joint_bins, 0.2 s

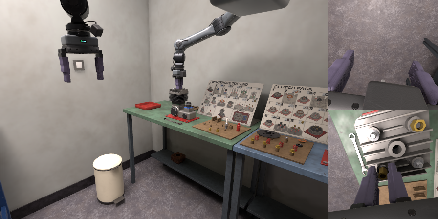R joints 66 33 -89 60 -69 -11 -61, 554 -291 231, 0 0 -100, -7 -100 0, 19. L joints 8 84 -22 117 -80 -11 118, 325 458 361, 0 0 -100, 0 -100 0, 94. Torso joints 699. Base. Camera -265 686 403, 68 -68 -25, -71 -70 -1

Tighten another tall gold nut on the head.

137 128 109 131 135 139 46 52 128 128 128 128 128 128 128 255 128 128 128 128
